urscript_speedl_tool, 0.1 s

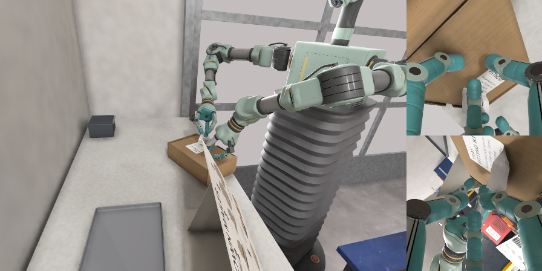R 42 414 869, -4 45 -89, 94 31 11, 15, tips 0 -16 146, 12 8 146, -14 8 146. L 69 452 769, -45 87 21, -76 -25 -60, 28, tips 0 23 146, 18 -10 146, -19 -11 147. Base. Camera 549, 4 44 90, 100 -8 0

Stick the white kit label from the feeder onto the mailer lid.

speedl(in_tool([0.003, -0.003, 0.001, 0.00, 0.00, 0.00]), a=5) # right
rq_move(224) # right
set_thumb([0.000, 0.000, 0.000]) # right
set_index([0.000, 0.000, 0.000]) # right
set_middle([0.000, 0.000, 0.000]) # right
speedl(in_tool([-0.026, -0.023, -0.049, -0.18, -0.40, 0.78]), a=5) # left
rq_move(255) # left
set_thumb([0.000, -0.058, -0.027]) # left
set_index([-0.074, 0.042, -0.045]) # left
set_middle([0.066, 0.041, -0.043]) # left
set_base([0.000, 0.000, 0.00])
